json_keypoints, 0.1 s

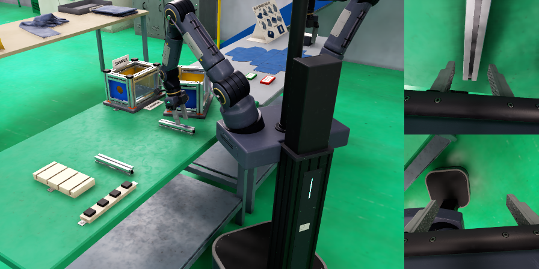R 333 -295 351, 0 0 -100, 0 -100 0, 110. L 343 303 62, -20 -16 -97, 62 -78 0, 53. Base. Camera -1193 837 888, 81 -33 -49, -38 -92 0
{"right": {"points": [332.9, -295.5, 471.2, 332.7, -230.4, 351.2, 332.6, -360.4, 351.1]}, "left": {"points": [367.7, 323.1, 177.4, 365.8, 275.1, 61.6, 320.5, 331.8, 61.6]}, "base": [0.0, 0.0, 0.000]}

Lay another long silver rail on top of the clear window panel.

{"right": {"points": [332.9, -295.4, 471.2, 332.7, -230.3, 351.2, 332.7, -360.3, 351.1]}, "left": {"points": [368.4, 323.1, 167.9, 366.5, 275.1, 52.1, 321.3, 331.8, 52.1]}, "base": [0.1, 0.0, 0.000]}
